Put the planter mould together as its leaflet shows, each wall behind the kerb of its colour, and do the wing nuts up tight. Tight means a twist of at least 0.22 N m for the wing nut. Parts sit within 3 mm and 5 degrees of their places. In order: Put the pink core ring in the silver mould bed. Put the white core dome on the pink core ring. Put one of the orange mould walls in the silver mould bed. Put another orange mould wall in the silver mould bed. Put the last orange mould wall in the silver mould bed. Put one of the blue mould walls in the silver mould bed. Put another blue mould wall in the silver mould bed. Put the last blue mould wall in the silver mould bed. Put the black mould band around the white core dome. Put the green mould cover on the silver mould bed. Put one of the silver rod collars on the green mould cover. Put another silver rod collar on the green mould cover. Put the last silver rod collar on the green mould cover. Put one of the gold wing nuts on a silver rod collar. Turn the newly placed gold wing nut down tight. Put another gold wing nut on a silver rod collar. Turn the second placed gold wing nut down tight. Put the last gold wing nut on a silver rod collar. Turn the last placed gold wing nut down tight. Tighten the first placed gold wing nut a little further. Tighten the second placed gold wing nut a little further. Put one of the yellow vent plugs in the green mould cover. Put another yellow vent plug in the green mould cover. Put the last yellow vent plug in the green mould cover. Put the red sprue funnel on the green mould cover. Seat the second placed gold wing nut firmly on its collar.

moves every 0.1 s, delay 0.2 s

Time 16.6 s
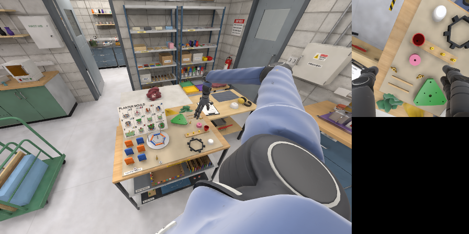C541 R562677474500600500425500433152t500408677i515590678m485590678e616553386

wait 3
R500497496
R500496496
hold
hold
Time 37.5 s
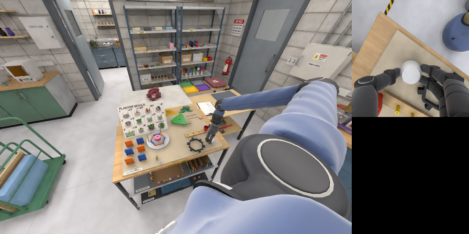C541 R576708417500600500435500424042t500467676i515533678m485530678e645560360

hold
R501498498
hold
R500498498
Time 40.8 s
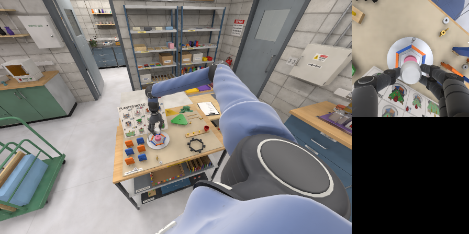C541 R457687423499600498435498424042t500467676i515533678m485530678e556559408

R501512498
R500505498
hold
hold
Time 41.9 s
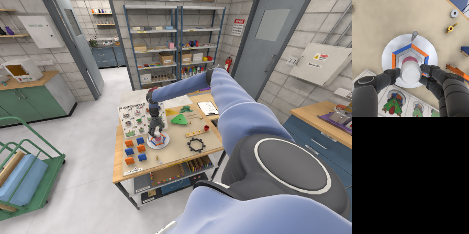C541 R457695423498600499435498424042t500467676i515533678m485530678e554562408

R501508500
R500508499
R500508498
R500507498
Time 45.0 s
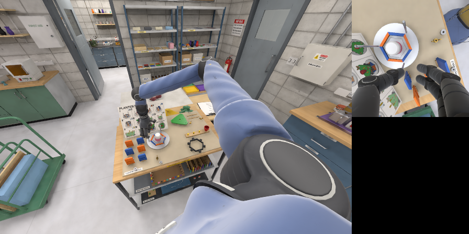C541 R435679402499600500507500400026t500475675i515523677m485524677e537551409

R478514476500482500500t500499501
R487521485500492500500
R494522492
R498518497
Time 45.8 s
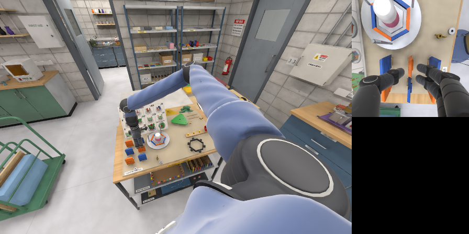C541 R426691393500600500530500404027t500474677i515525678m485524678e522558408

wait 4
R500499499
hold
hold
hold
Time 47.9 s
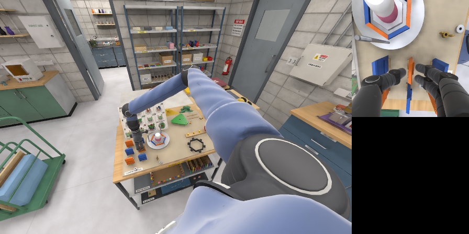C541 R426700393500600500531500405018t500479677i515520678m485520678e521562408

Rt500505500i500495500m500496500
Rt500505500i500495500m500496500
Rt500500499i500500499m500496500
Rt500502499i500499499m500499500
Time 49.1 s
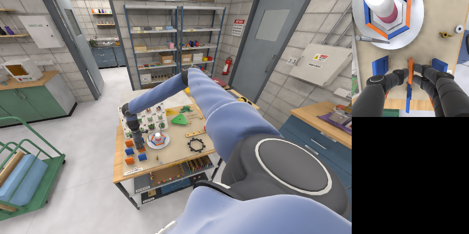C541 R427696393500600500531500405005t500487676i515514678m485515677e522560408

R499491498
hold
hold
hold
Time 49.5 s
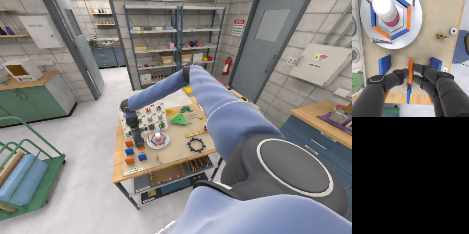C541 R426692393500600500531500405005t500487676i515514678m485515677e522558408

R507492502
R514485506
R524480512e527487503
R534476516499500499500e536484503
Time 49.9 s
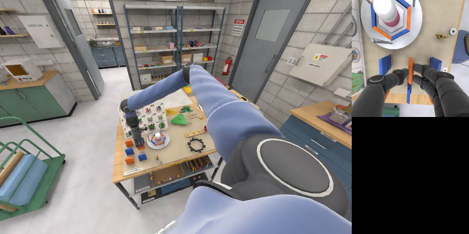C541 R429690394500600500531500405005t500487676i515514678m485515677e526556408

R542472521498500499500e544484501
R545469524498500499500e551485500
R544471523498501499500e547487497
R538474520e538489496
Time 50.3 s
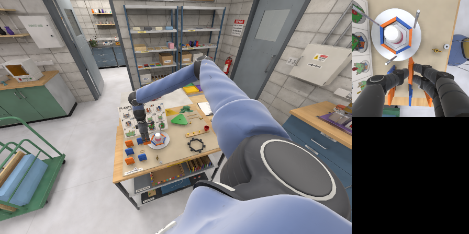C541 R444680403500600498531498405005t500487676i515514678m485515677e545549409

R529484514e530495497
R519490510e519495498
R511503505
R505508502
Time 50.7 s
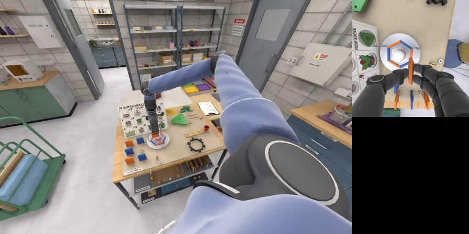C541 R459672411500600497530497405005t500487676i515514678m485515677e559546407

hold
R500501498
R500498498
hold
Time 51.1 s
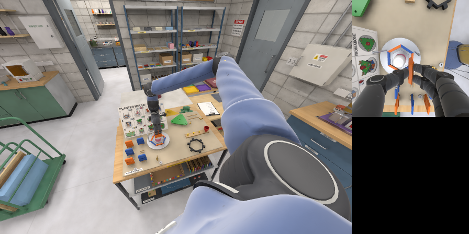C541 R461675412501600497530497405005t500487676i515514678m485515677e560547407

hold
hold
hold
hold
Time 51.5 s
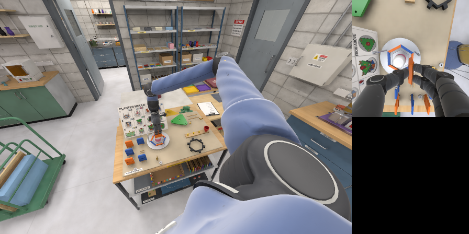C541 R461675412501600497530497405005t500487676i515514678m485515677e560547407

hold
hold
R499498498
hold
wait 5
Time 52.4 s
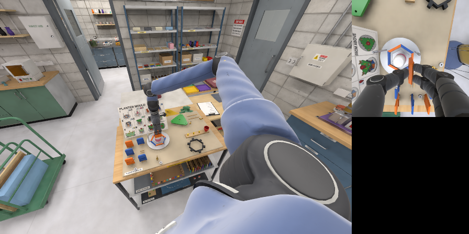C541 R461675412501600497530497405005t500487676i515514678m485515677e559547407

R501507497
R501517496
R500525497
R500529498
R500529498
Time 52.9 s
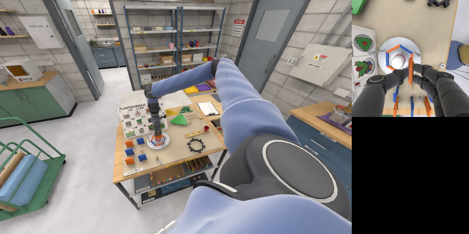C541 R461682412501600497530497405005t500487676i515514678m485515677e558551408

R500524498e494513501
R500517498e494507501
R501512498e495507501
R500509499
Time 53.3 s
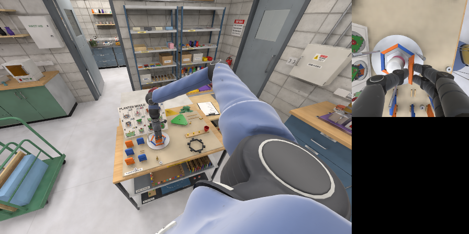C541 R461694412501600497530496405005t500487676i515514678m485515677e555556408

R500508499
R500504499
R500500498
hold
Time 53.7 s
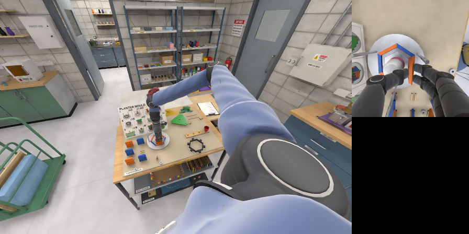C541 R461697412501600497530497405005t500487676i515514678m485514677e554558408

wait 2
Rt500506498i500495498m500495498
R500498499t500499500i500499500m500499500
Rt500498500i500501500m500502500
Rt500498500i500502500m500502500
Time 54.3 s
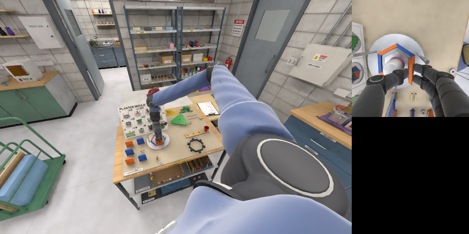C541 R461697412501600497530497405007t500485676i515515678m485515678e554558408

hold
R500498498m500501500
R500496498
R500493499
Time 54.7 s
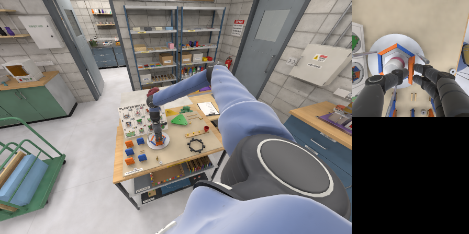C541 R461697412501600497530497405010t500485676i515516678m485517678e555558408

R500485499m500499500
R499476498t500498500
R495468498
R489465497500500499500t500498500i500501500m500501500
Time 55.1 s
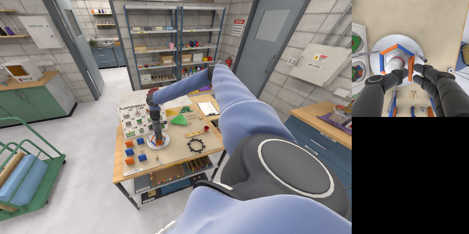C541 R461691412501600497530497405010t500484676i515516678m485517678e556555408

R476472496
R463484495e464493503
R450494494501501500500t500499500e453496503
R441498494
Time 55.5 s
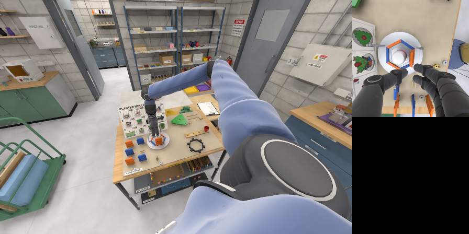C541 R451680411501600497530497405013t500482676i515517678m485517678e548550409

R438500493
R438500492502500501500
R438500492
R440501492e442505491
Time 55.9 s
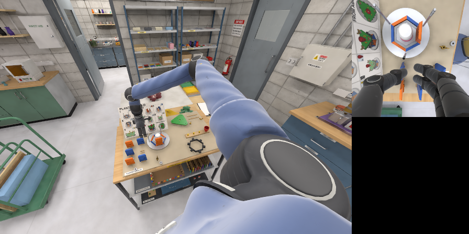C541 R425681408501600498530498404014t500481676i515517678m485517678e524552408

R447505493
R458510494502501501500
R473517496
R486522497
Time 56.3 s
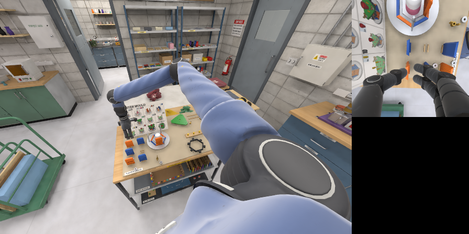C541 R401684406501600500529499404014t500481676i515517678m485517678e502554404

R495519498
R500514499
hold
R500501498
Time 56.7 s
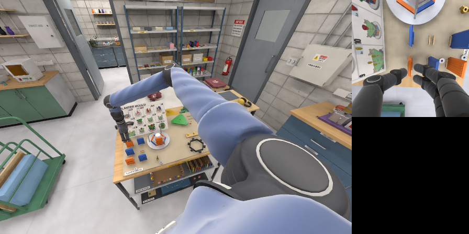C541 R398692406500600500529500404014t500481676i515517678m485517678e497560402

hold
hold
hold
hold
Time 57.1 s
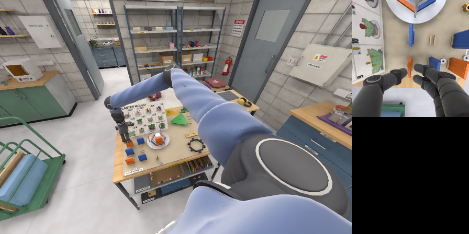C541 R398693406500600500529500404014t500481676i515517678m485517678e497560402

hold
hold
R501498499
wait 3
R499505499500498500500t500493500i500507500m500507500
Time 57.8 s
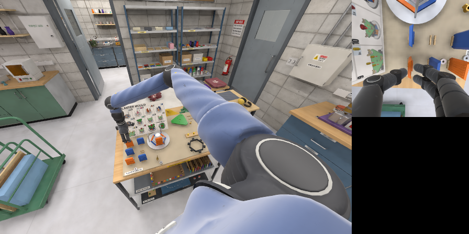C541 R398692406500600500529500404014t500481676i515517678m485517678e497560402

R499511499500497500500
R499512498
R500510498
R500509499
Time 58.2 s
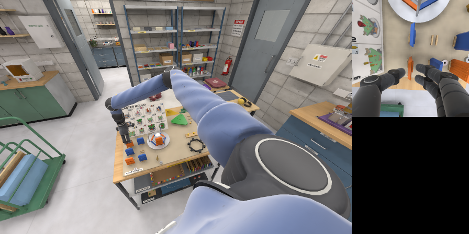C541 R398697406500600500531500405026t500475676i515523678m485524678e496563402

R500507499
R500503498
hold
hold
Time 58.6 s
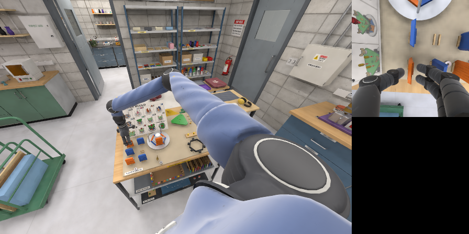C541 R398700406500600500531500405027t500474676i515524678m485524678e495565401

Rt500504500i500496500m500497500
Ri500495500m500496500
Rt500504500m500496500
Rt500504500i500495500m500496500
Rt500504500i500495500m500496500
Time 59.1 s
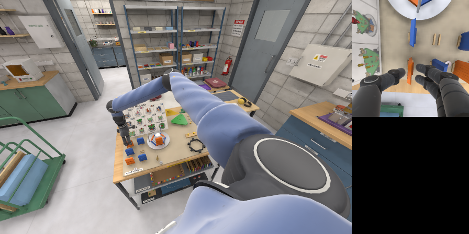C541 R398700406500600500531500405020t500478676i515520678m485521678e495565402

Rt500504500i500495500m500496500
Rt500504500i500495500m500496500
Rt500504500i500495500m500496500
Rt500504500i500495500m500496500
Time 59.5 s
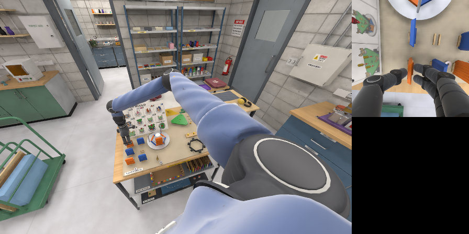C541 R398700406500600500531500405010t500483676i515515678m485516678e496565402

Rt500499500i500500499m500496500
Rt500501500i500498499m500501500
Rt500506498i500495498m500497499
Rt500512495i500491497m500494497
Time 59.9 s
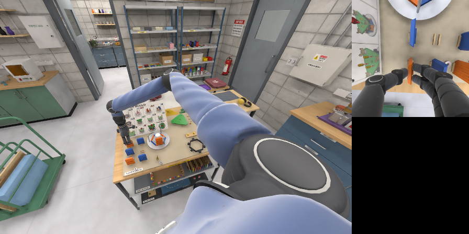C541 R398700406500600500531500405008t500483677i515513678m485514678e495565402

Rt500514494i500488496m500490496
hold
R500497498
R500489499
R500481499e499490501
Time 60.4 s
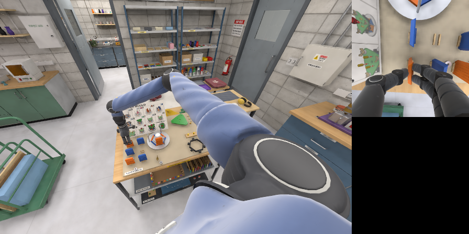C541 R398700406500600500531500405005t500485676i515512678m485513677e496565402

R500480499e499489501
R500484498e499492500
Re499497499
R499496499
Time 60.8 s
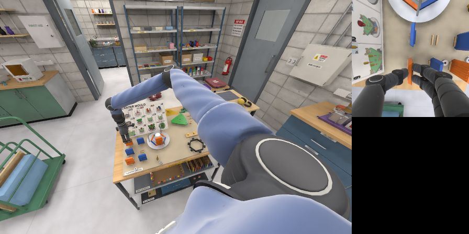C541 R398693406500600500531500405005t500485676i515512678m485513677e497559402

hold
hold
R500485499
R500471498
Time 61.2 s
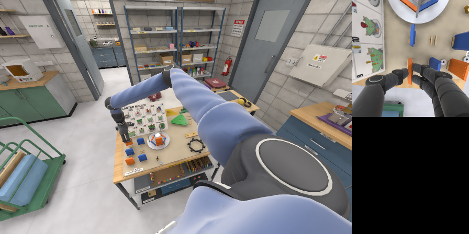C541 R398693406500600500531500405005t500485676i515512678m485513677e496560402

R501459498
R503455499500501499500
R510458503500509500500
R519467506499519500500
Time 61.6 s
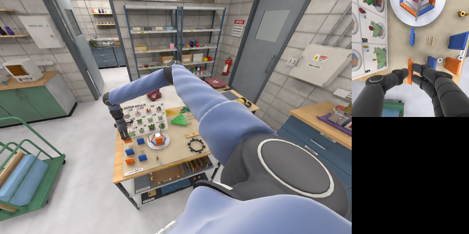C541 R399681406499600500531501405005t500485676i515512678m485513677e500552403

R528479510499531500500e529496507
R533487511499541500500
R533492511499546500500
R531494510499546500500
